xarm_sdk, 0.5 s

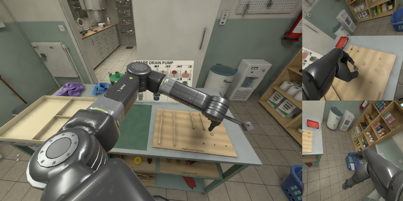R 377 -334 448, 0 0 -100, 100 0 0, 96, tips 15 -12 123, 21 106 124, 4 106 125, -13 107 122, -28 104 102. L 509 85 98, 1 0 -100, -100 -3 -1, 16, tips 15 -25 124, 15 -67 125, 7 -45 63, -10 -42 56, -22 -42 51. Base. Head 45 40. Camera 64 59 564, 52 54 -66, 71 -71 -2
right.set_servo_cartesian([377.3, -333.5, 448.2, 180.0, -0.2, 90.1])
right.set_gripper_position(850)
right.move_thumb(14.9, -11.9, 123.1)
right.move_index(21.1, 105.6, 124.2)
right.move_middle(3.9, 106.3, 125.3)
right.move_ring(-12.5, 106.7, 121.6)
right.move_little(-28.2, 104.4, 102.2)
left.set_servo_cartesian([508.7, 84.9, 98.2, -179.6, -0.1, -88.3])
left.set_gripper_position(140)
left.move_thumb(15.2, -25.1, 124.3)
left.move_index(15.3, -67.0, 125.3)
left.move_middle(6.7, -44.7, 63.1)
left.move_ring(-9.9, -42.5, 56.0)
left.move_little(-21.6, -41.6, 51.4)
base.move(0.0, 0.0, 0.0)
head.move(45.1, 40.0)

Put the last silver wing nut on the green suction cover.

right.set_servo_cartesian([376.9, -333.9, 447.9, 180.0, -0.2, 90.1])
left.set_servo_cartesian([473.4, 202.2, 130.1, -180.2, 0.0, -74.7])
left.set_gripper_position(2)
left.move_thumb(16.1, -36.8, 121.6)
left.move_index(17.1, -54.9, 122.4)
left.move_middle(6.7, -44.7, 63.0)
left.move_ring(-10.4, -42.0, 56.4)
left.move_little(-21.2, -41.6, 51.4)
base.move(0.1, 0.0, 0.0)
